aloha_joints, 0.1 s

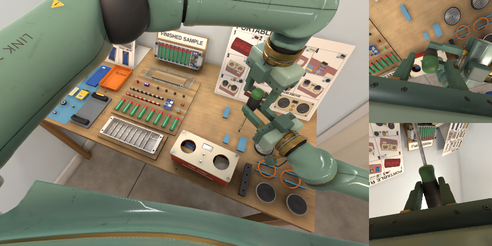R joints 43 60 -85 125 -50 -39 -57, 438 -125 237, 79 61 -9, -61 79 1, 31. L joints 100 -12 -99 65 131 -100 55, 440 -123 283, 0 1 -100, -79 -61 -1, 60. Torso joints 415. Base. Camera 110 11 637, 52 9 -85, 17 -99 0
[1.743, -0.217, -1.736, 1.128, 2.279, -1.748, 0.953, 0.55, 0.758, 1.052, -1.484, 2.174, -0.874, -0.676, -0.994, 0.29, 0.415, 0.000, 0.000, 0.000]

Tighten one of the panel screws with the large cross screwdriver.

[1.712, -0.218, -1.749, 1.130, 2.239, -1.719, 0.945, 0.55, 0.757, 1.053, -1.483, 2.174, -0.876, -0.676, -0.992, 0.20, 0.415, 0.000, 0.000, 0.000]
